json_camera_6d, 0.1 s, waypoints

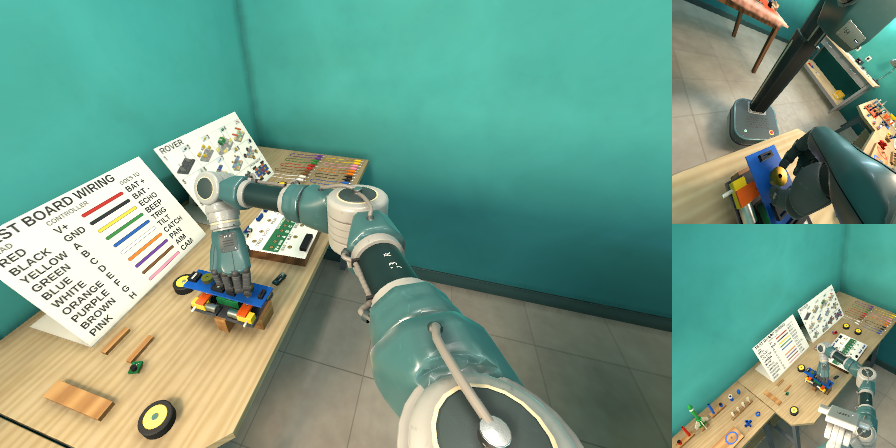R -199 138 654, 0 80 60, 30 57 -76, 12, tips 15 27 124, 15 66 125, 6 43 74, -10 40 66, -22 39 59. Base. Head -53 37. Camera 1382, 0 -80 -60
{"arm": {"position": [-0.199, 0.138, 0.654], "rotation": [0.953, -0.184, 0.242, 0.303, 0.570, -0.764], "gripper": 0.012, "thumb": [0.015, 0.027, 0.124], "index": [0.015, 0.066, 0.125], "middle": [0.006, 0.043, 0.074], "ring": [-0.010, 0.040, 0.066], "little": [-0.022, 0.039, 0.059]}, "base": [0.000, 0.000, 0.000], "head": [-0.931, 0.638]}

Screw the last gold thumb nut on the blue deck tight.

{"arm": {"position": [-0.199, 0.138, 0.654], "rotation": [0.963, -0.164, 0.215, 0.270, 0.574, -0.773], "gripper": 0.000, "thumb": [0.017, 0.046, 0.118], "index": [0.018, 0.048, 0.119], "middle": [0.006, 0.043, 0.071], "ring": [-0.010, 0.040, 0.063], "little": [-0.021, 0.039, 0.056]}, "base": [0.000, 0.000, 0.001], "head": [-0.928, 0.639]}
